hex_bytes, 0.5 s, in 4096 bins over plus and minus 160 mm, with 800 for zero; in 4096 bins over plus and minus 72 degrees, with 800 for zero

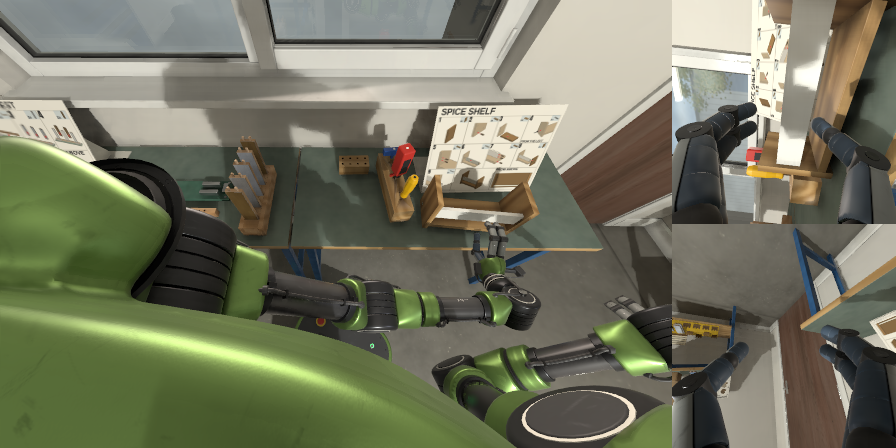R 679 549 41, 54 74 40, -56 -4 83, 79, tips 0 -48 145, 12 48 147, -12 47 147. L 449 613 299, 13 -5 99, 1 100 5, 60, tips 0 39 145, 12 -38 147, -12 -38 147. Base. Camera 721, 0 88 47, 100 0 0

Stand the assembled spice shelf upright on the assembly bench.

8008008008008008005E48008008008008008008008008007F97567A980080080086A800800800800800800800800800800800800
